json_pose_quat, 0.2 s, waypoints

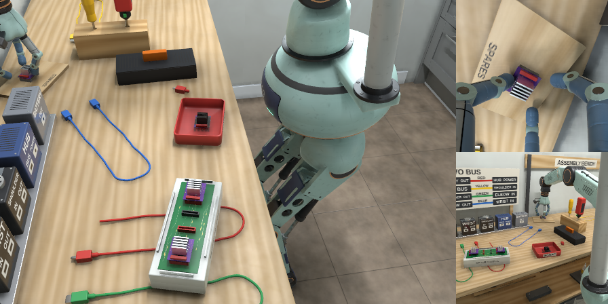R 661 -125 886, 0 0 -100, 91 -41 0, 52, tips 0 -34 147, 30 17 147, -30 17 146. Base. Camera 333 843 1444, -14 -71 -69, -98 19 0
{"arm": {"position": [0.661, -0.125, 0.886], "rotation": [0.000, 0.840, 0.542, 0.002], "gripper": 0.052, "thumb": [0.000, -0.034, 0.147], "index": [0.030, 0.017, 0.147], "middle": [-0.030, 0.017, 0.146]}, "base": [0.000, 0.000, 0.000]}

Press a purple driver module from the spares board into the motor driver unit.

{"arm": {"position": [0.660, -0.124, 0.886], "rotation": [0.001, 0.836, 0.549, 0.002], "gripper": 0.044, "thumb": [0.000, -0.028, 0.147], "index": [0.026, 0.015, 0.147], "middle": [-0.027, 0.016, 0.146]}}
